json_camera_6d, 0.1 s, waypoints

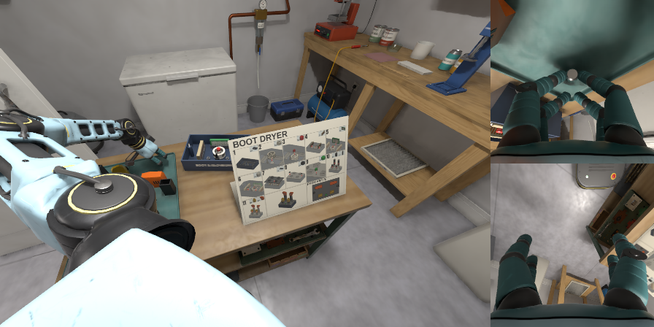R 415 202 212, 0 67 74, -74 -50 45, 112, tips 19 -66 131, 19 66 131, -19 66 131, -19 -66 131. L -375 -19 787, 17 42 89, -86 -38 34, 14, tips 18 15 131, 19 -15 131, -19 -10 129, -19 11 130. Base. Head 42 48. Camera 606, 0 -67 -74
{"right": {"position": [0.415, 0.202, 0.212], "rotation": [-0.671, 0.552, -0.496, -0.742, -0.500, 0.447], "gripper": 0.112, "thumb": [0.019, -0.066, 0.131], "index": [0.019, 0.066, 0.131], "middle": [-0.019, 0.066, 0.131], "ring": [-0.019, -0.066, 0.131]}, "left": {"position": [-0.375, -0.019, 0.787], "rotation": [-0.484, 0.822, -0.300, -0.859, -0.380, 0.342], "gripper": 0.014, "thumb": [0.018, 0.015, 0.131], "index": [0.019, -0.015, 0.131], "middle": [-0.019, -0.010, 0.129], "ring": [-0.019, 0.011, 0.130]}, "base": [0.000, 0.000, 0.000], "head": [0.734, 0.839]}

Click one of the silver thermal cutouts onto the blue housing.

{"right": {"position": [0.415, 0.201, 0.212], "rotation": [-0.671, 0.552, -0.495, -0.741, -0.501, 0.446], "gripper": 0.112, "thumb": [0.019, -0.066, 0.131], "index": [0.019, 0.066, 0.131], "middle": [-0.019, 0.066, 0.131], "ring": [-0.019, -0.066, 0.131]}, "left": {"position": [-0.374, -0.018, 0.790], "rotation": [-0.505, 0.741, -0.443, -0.859, -0.382, 0.340], "gripper": 0.000, "thumb": [0.018, 0.012, 0.129], "index": [0.019, -0.011, 0.129], "middle": [-0.019, -0.010, 0.130], "ring": [-0.019, 0.011, 0.130]}, "base": [0.001, 0.000, 0.000], "head": [0.726, 0.839]}
